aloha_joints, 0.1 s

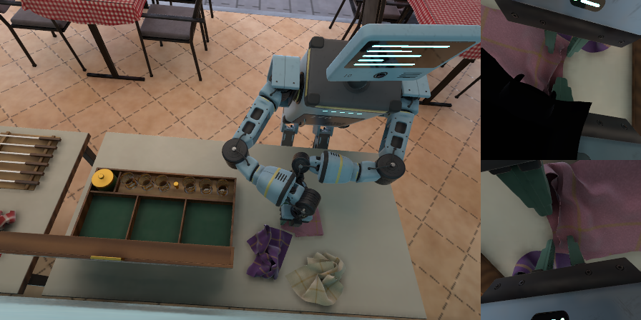R joints 102 33 -78 96 68 -98 -120, 539 -179 17, 6 -14 -99, 0 99 -14, 25. L joints 108 -13 -100 87 41 -81 108, 470 -188 17, 58 -17 -79, -5 -98 17, 0. Torso joints 370. Base. Camera 847 -415 1022, -50 3 -86, -5 100 6
[1.890, -0.222, -1.752, 1.520, 0.721, -1.408, 1.878, 0.00, 1.773, 0.570, -1.370, 1.676, 1.186, -1.713, -2.091, 0.23, 0.370, 0.000, 0.000, 0.000]

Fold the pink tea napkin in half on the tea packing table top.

[1.882, -0.222, -1.754, 1.533, 0.724, -1.414, 1.886, 0.00, 1.773, 0.569, -1.371, 1.674, 1.183, -1.711, -2.091, 0.23, 0.370, 0.000, 0.000, 0.000]
